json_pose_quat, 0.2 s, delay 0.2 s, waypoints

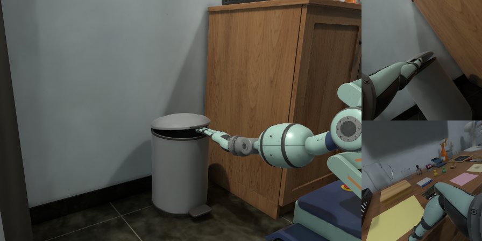R 447 -464 914, 55 51 -66, 67 -74 -1, 96, tips 15 -12 123, 21 106 124, 4 106 125, -13 107 122. L 572 287 305, 59 -2 -81, -81 1 -59, 28, tips 56 -104 74, 26 -141 101, 5 -152 103, -18 -145 97. Camera -208 974 720, 79 -54 -27, -56 -83 2
{"right": {"position": [0.447, -0.464, 0.914], "rotation": [0.153, -0.850, -0.327, -0.385], "gripper": 0.096, "thumb": [0.015, -0.012, 0.123], "index": [0.021, 0.106, 0.124], "middle": [0.004, 0.106, 0.125], "ring": [-0.013, 0.107, 0.122]}, "left": {"position": [0.572, 0.287, 0.305], "rotation": [0.213, -0.669, 0.676, -0.224], "gripper": 0.028, "thumb": [0.056, -0.104, 0.074], "index": [0.026, -0.141, 0.101], "middle": [0.005, -0.152, 0.103], "ring": [-0.018, -0.145, 0.097]}}

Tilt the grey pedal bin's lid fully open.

{"right": {"position": [0.448, -0.464, 0.914], "rotation": [0.153, -0.849, -0.327, -0.385]}, "left": {"position": [0.636, 0.284, 0.434], "rotation": [0.202, -0.684, 0.671, -0.203], "index": [0.026, -0.143, 0.098], "middle": [0.003, -0.155, 0.100]}}
